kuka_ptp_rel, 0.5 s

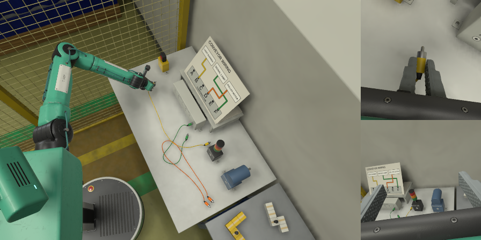R joints 47 46 8 142 -108 82 32, 465 -244 660, 81 57 -15, 56 -82 -10, 110. L joints 27 87 -64 95 38 -37 81, 484 692 113, 44 36 -82, 63 -78 0, 13. Torso joints 780. Base. Camera 468 -140 1460, 10 38 -92, 99 -16 5

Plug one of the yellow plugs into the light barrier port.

L: PTP_REL {A1 1.31, A2 -1.39, A3 -0.49, A4 -19.80, A5 40.77, A6 15.30, A7 -54.13}
L: GRIP(0.0)
